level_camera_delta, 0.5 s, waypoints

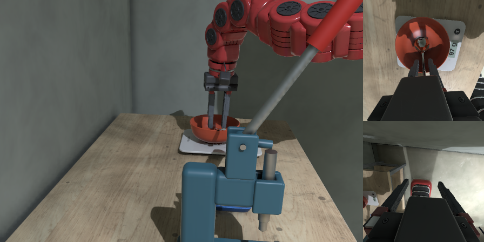R 666 55 1215, 0 100 0, 99 0 -10, 80. L 101 302 877, -2 99 11, 100 1 8, 24. Camera 384, 1 32 95, 100 -2 0

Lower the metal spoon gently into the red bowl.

R500500500 L500406496500500500536
